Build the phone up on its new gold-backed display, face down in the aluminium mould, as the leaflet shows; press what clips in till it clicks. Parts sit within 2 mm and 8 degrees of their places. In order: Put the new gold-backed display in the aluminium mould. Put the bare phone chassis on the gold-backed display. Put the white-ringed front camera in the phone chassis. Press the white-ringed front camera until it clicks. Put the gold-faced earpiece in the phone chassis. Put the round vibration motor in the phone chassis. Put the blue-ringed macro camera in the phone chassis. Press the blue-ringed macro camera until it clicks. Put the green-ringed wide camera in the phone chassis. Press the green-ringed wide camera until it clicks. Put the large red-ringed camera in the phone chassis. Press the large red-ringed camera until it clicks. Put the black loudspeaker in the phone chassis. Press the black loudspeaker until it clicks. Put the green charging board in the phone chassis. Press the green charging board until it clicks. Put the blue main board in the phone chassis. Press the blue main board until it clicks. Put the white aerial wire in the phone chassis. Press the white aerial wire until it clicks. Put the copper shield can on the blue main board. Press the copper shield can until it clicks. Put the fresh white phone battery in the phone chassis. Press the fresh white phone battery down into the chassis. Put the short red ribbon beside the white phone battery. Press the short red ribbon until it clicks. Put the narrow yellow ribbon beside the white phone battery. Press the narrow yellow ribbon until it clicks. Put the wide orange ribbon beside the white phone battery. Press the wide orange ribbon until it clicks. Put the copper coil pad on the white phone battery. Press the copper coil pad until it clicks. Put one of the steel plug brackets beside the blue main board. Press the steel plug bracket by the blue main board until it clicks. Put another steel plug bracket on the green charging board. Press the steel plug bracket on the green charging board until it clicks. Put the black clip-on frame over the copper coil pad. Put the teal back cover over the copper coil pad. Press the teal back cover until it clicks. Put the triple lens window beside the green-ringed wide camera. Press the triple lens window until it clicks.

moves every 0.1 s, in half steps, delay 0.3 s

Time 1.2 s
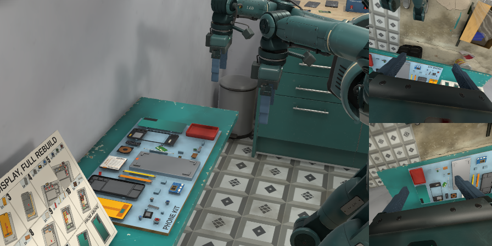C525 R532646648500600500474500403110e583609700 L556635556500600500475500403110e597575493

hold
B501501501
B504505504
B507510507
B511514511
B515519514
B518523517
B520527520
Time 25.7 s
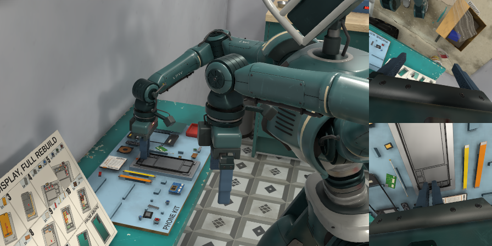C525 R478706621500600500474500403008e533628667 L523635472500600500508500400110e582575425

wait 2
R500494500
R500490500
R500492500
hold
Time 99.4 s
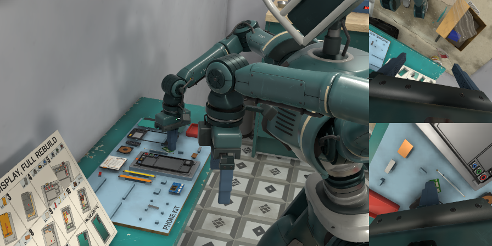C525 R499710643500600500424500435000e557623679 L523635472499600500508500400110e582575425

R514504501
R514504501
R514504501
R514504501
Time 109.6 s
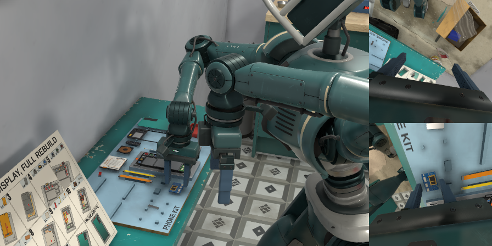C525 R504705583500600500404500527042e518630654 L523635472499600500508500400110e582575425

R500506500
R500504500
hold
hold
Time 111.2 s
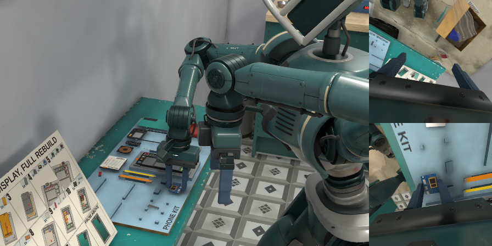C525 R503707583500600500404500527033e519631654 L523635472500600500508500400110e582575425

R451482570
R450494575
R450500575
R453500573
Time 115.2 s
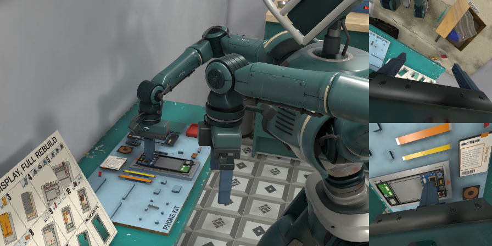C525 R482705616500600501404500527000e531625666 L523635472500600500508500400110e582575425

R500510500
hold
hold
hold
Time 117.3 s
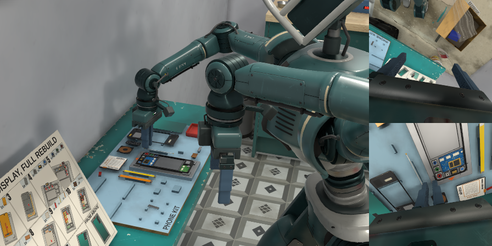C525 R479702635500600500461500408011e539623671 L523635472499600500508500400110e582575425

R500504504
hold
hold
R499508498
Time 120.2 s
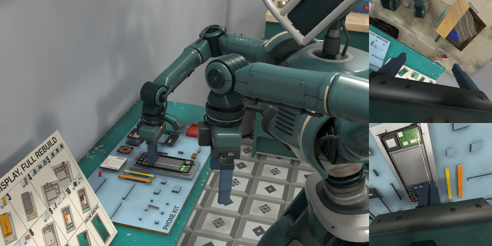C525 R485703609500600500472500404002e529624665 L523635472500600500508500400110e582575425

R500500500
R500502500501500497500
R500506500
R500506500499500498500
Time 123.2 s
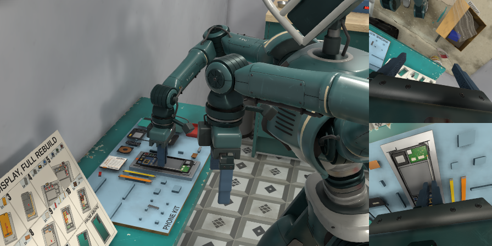C525 R492704609500600501472501404003e532625667 L523635472500600500508500400110e582575425

R500504500
R500506500
R500508500
R500508500
R500508500
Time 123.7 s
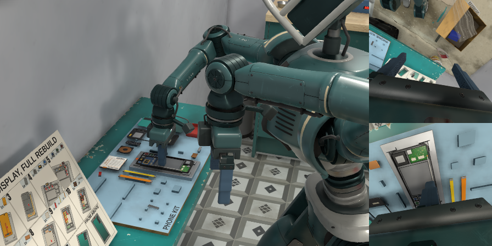C525 R492705609500600500472500404000e532625667 L523635472500600500508500400110e582575425

hold
hold
R506492506
R517478516500500500534
R538476535
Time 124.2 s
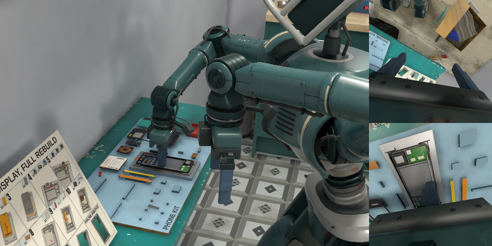C525 R492706609500600500472500404000e532625667 L523635472499600500508500400110e582575425

R559484555
R569494563
R570500565
R561506559
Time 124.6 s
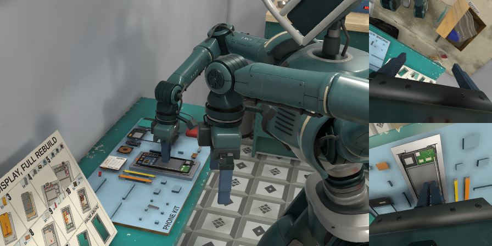C525 R497702613500600500472500404010e538624671 L523635472500600500508500400110e582575425

R551510549
R536514532
R520516518
R508512509
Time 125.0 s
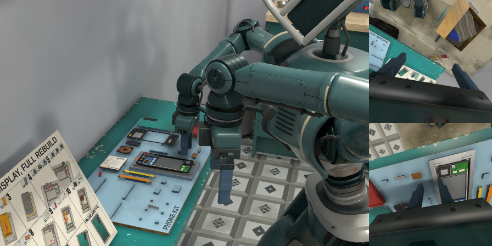C525 R513702628500600500472500404034e562621680 L523635472500600500508500400110e582575425

hold
R500500500
hold
R499502498
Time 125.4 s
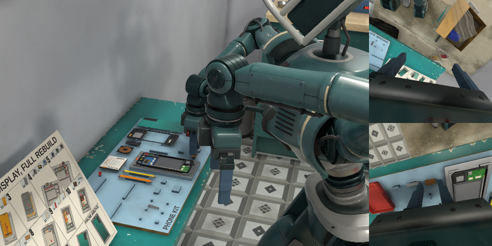C525 R517705632500600500473500404034e566621681 L523635472500600500508500400110e582575425

R499510498
R500518500
R500516500
R500510500
hold
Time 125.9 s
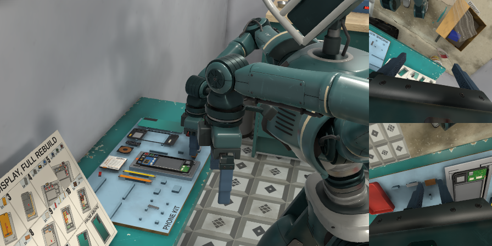C525 R517706632500600501472501404034e565621681 L523635472500600500508500400110e582575425

R500502500
R500502500500500500487
hold
hold
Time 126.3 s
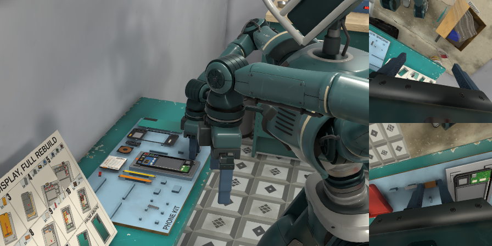C525 R517708632500600501472501404034e564622681 L523635472500600500508500400110e582575425

hold
hold
hold
R498482501
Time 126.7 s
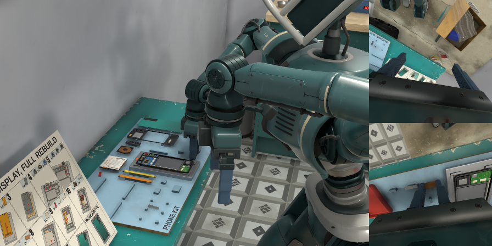C525 R517708632500600501473501404025e564622681 L523635472500600500508500400110e582575425

R491466496
R466466483
R436472469
R419484463e414502478
R415494460e409498469
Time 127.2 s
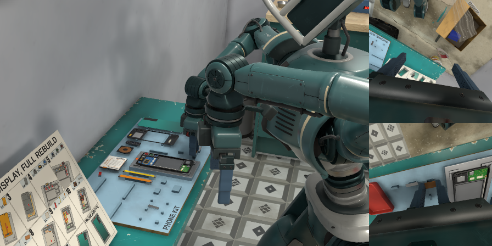C525 R516705632500600501472500404025e565621681 L523635472500600500508500400110e582575425

R413498461
R419500463
R428504467
R440510471
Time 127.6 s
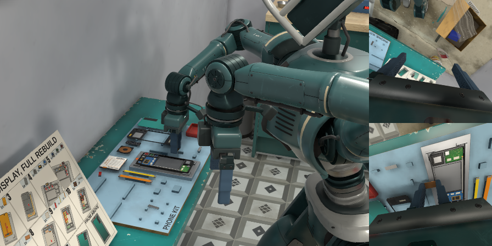C525 R500701624500600501472501404025e548622676 L523635472500600500508500400110e582575425

R457512479
R475514490
R488510496
hold
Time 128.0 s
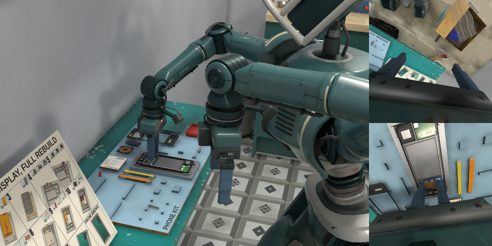C525 R483702616501600501472501404025e532623667 L523635472499600500508500400110e582575425

hold
hold
hold
R503502501
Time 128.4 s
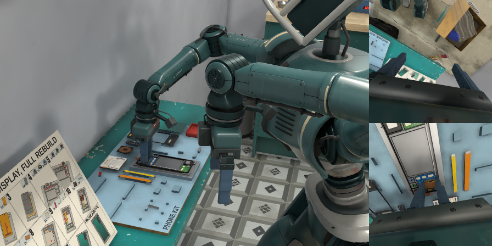C525 R480704615500600500472500404025e529624665 L523635472500600500508500400110e582575425

R503504501
R501506502
R500506500
R500504500
R500502500500498500515
R500502500500500500505
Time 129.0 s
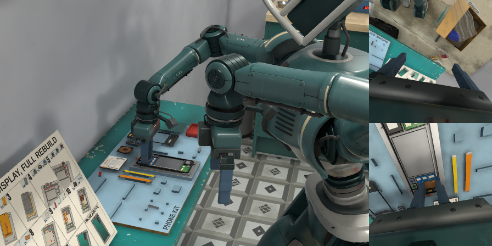C525 R480704615500600500472500404025e530624665 L523635472500600500508500400110e582575425

hold
hold
hold
hold
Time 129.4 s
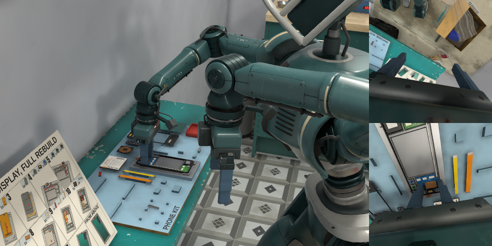C525 R480705615500600500473501404034e530625665 L523635472500600500508500400110e582575425

R500496500
R500494500
hold
hold
R500500500500500500470
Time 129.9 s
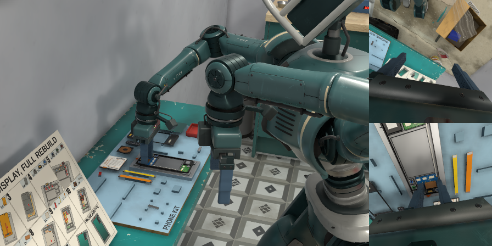C525 R480705615500600500472500404030e530625665 L523635472500600500508500400110e582575425

hold
hold
hold
hold
hold
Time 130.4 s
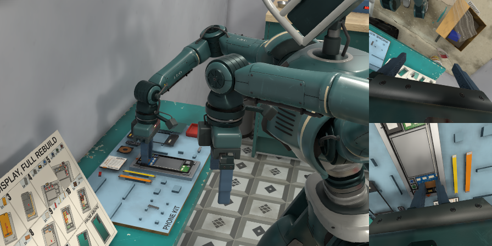C525 R480704615500600500472500404020e530624665 L523635472500600500508500400110e582575425

hold
R500504500
R500506500
R500508500
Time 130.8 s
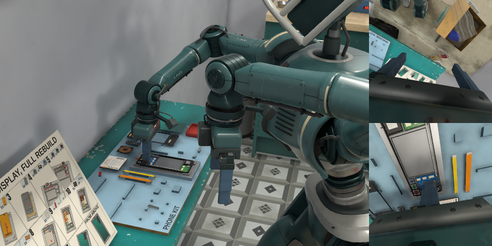C525 R480704615500600500472500404000e530624665 L523635472500600500508500400110e582575425

R500508500
hold
R500506500
hold
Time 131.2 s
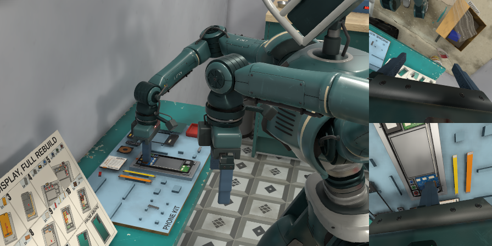C525 R480705615500600500472500404000e530625665 L523635472500600500508500400110e582575425

hold
R490492499
R477478497500500500540
R446478496500500500540
R420488495500500500540e454494460
R415498495500500500540
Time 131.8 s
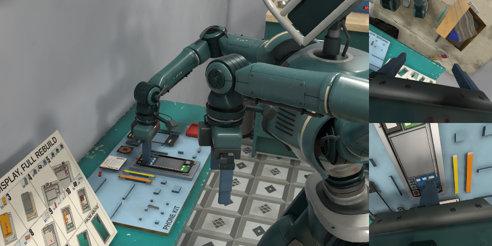C525 R480705615500600501472501404000e529625665 L523635472500600500508500400110e582576425

R425504496500500500540
R449512496500500500540
R470516497501500502540
R487512501501500502540
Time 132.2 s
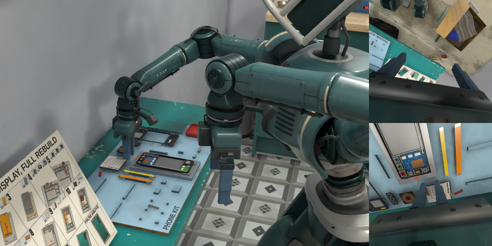C525 R465702614500600501472501404024e521624657 L523635472500600500508500400110e582575425

R496504500499500503533
hold
R501500502500500500500
hold
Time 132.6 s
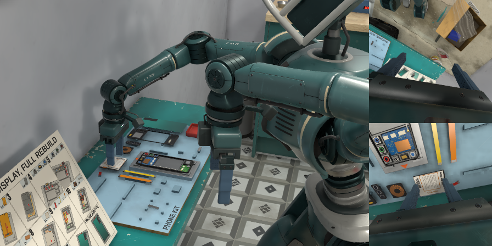C525 R457705614501600501472501404060e516626652 L523635472500600500508500400110e582575425

R500502500
R502508499
R502514499
R500514500
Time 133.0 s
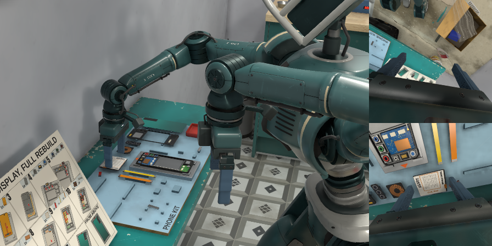C525 R457705614500600500472500404084e517626652 L523635472500600500508500400110e582575425

R500512500
hold
R500504500
R500502500500500500486
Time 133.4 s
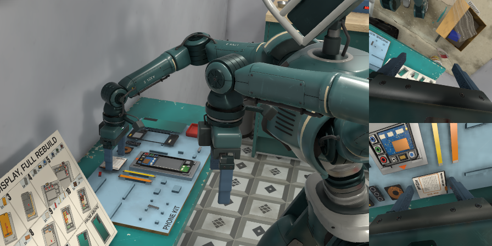C525 R457707614500600501472501404084e516627652 L523635472500600500508500400110e582575425

R500500500
hold
hold
hold
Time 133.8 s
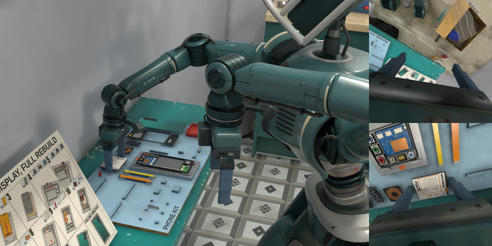C525 R457708614500600501472501404081e516628651 L523635472500600500508500400110e582575425

R500500500500500500494
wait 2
R500480500
R500466500500506500500
R500474500500536500500
R500492500500568500500
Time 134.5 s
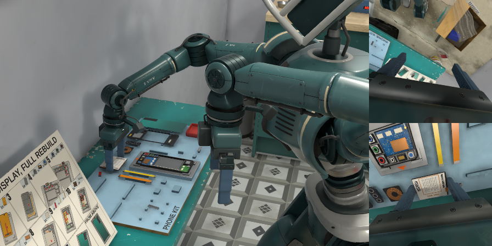C525 R457708614500600501472501404075e516628651 L523635472500600500508500400110e582575425

R498500501500582500500
R500500500500586500500
R500500500500586500500e500494500
R504498500500582500500
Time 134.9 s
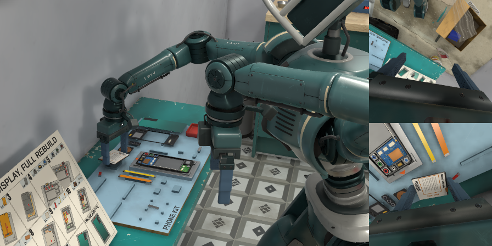C525 R457703614500600501441501419075e517626652 L523635472500600500508500400110e582575425

R518490499500562500500
R539484499500542500500
R568486501500534500500
R593492499500534500500
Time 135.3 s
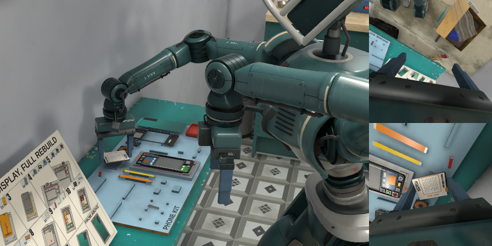C525 R458703614500600501405500470075e517625652 L523635472500600500508500400110e582575425

R604496498500534500500
R604500498499532498500
R595504498499532498500
R581508498501532497500
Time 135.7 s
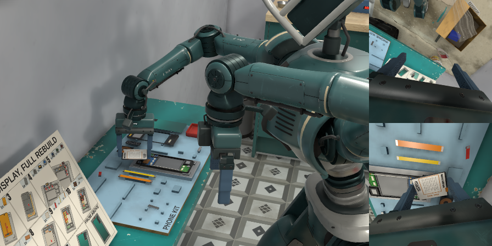C525 R477700613499600501400499500075e528623664 L523635472500600500508500400110e582575425

R557514498501526497500
R537516499500520500500
R517510501
R504504500500504500500
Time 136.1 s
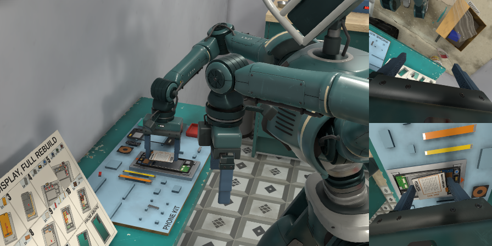C525 R494702613500600501402500521075e535624669 L523635472500600500508500400110e582575425

hold
hold
R500504500e496496498
R500508500e496496498
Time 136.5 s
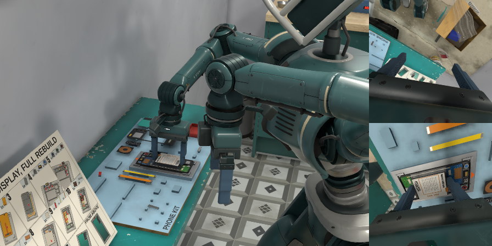C525 R497703613500600501404500528075e538624671 L523635472500600500508500400110e582575425

R498508501
R500508500
R500506500
R500502500500500500514
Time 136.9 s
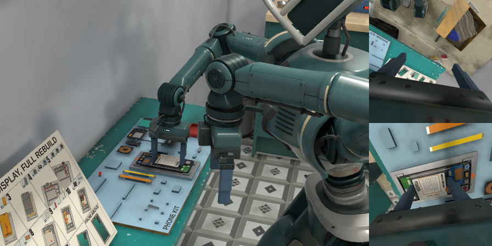C525 R497705613500600501404500528075e537624670 L523635472499600500508500400110e582575425

R500500500500500500505
R500500500
hold
hold
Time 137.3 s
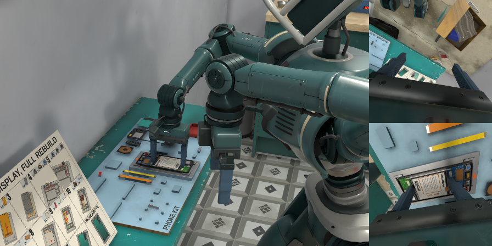C525 R497706613500600501404500528085e537624670 L523635472500600500508500400110e582575425

hold
hold
R500496500
R500490500
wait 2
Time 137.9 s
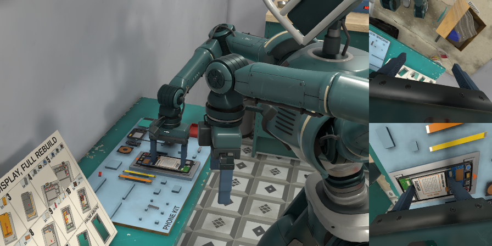C525 R497706613500600501404500528080e537624670 L523635472500600500508500400110e582575425

R500500500500500500460
R500500500500500500460
R500500500500500500460
R500500500500500500460
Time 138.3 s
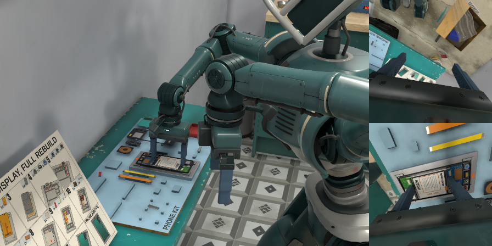C525 R497704613500600501404500528080e537624670 L523635472500600500508500400110e582575425

R500500500500500500460
R500500500500500500460
R500500500500500500460
R500500500500500500465
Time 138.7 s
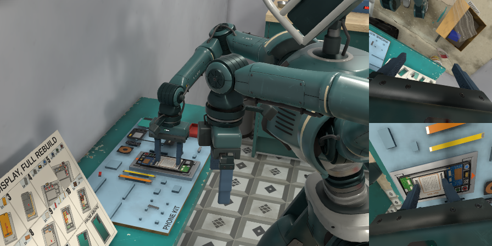C525 R497704613500600500404499528048e537624670 L523635472500600500508500400110e582575425

hold
hold
hold
hold
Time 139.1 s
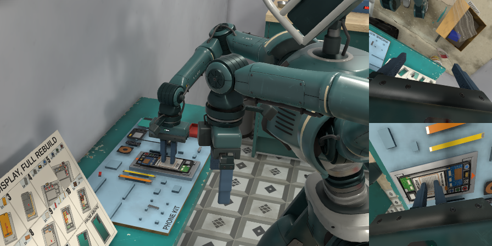C525 R497704613500600500404499528008e537624670 L523635472500600500508500400110e582575425

R500502500
R500504500
R500506500
R500508500
